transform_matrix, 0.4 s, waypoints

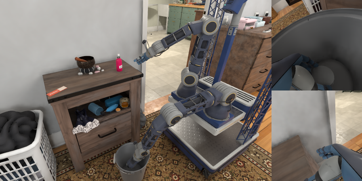R 495 -404 766, 76 -40 -52, -63 -67 -40, 81, tips 13 -10 103, 18 89 104, 3 90 105, -11 90 102. L 743 -56 139, -27 -30 -91, -95 -5 30, 36, tips 13 -6 105, 13 -71 105, 5 -38 53, -8 -36 48. Camera 1071 551 1205, -43 -73 -53, -86 51 0
right matrix: 0.188 -0.625 0.757 0.495 -0.629 -0.669 -0.397 -0.404 0.755 -0.402 -0.519 0.766; gripper: 0.081; thumb: 0.013 -0.010 0.103; index: 0.018 0.089 0.104; middle: 0.003 0.090 0.105; ring: -0.011 0.090 0.102
left matrix: 0.136 -0.953 -0.270 0.743 -0.953 -0.051 -0.300 -0.056 0.272 0.298 -0.915 0.139; gripper: 0.036; thumb: 0.013 -0.006 0.105; index: 0.013 -0.071 0.105; middle: 0.005 -0.038 0.053; ring: -0.008 -0.036 0.048

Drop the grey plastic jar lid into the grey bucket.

right matrix: 0.188 -0.625 0.757 0.496 -0.628 -0.669 -0.397 -0.404 0.755 -0.402 -0.519 0.766
left matrix: 0.122 -0.921 -0.369 0.743 -0.985 -0.067 -0.159 -0.056 0.122 0.383 -0.916 0.067; gripper: 0.020; thumb: 0.013 -0.022 0.104; index: 0.014 -0.056 0.104; ring: -0.008 -0.035 0.048
